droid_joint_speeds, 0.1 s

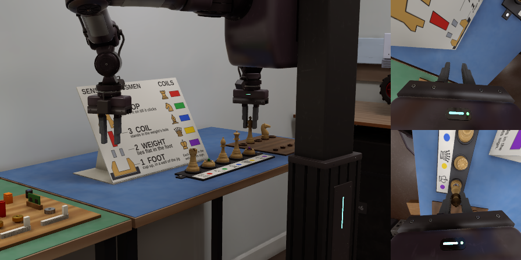R joints 94 57 -122 124 -64 -14 40, 343 -225 106, 0 0 -100, 92 38 0, 22. L joints 96 76 -118 119 -70 -9 72, 360 327 126, 0 0 -100, -87 -50 0, 28. Torso joints 816. Base. Camera -912 1190 429, 72 -67 -18, -68 -73 0

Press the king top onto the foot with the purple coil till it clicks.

[-0.07, -0.04, -0.01, -0.07, 0.07, -0.04, -0.04, 1.00, 0.00, 0.00, 0.00, 0.00, 0.00, 0.00, 0.00, 0.74, -0.001, 0.000, 0.000, 0.00]
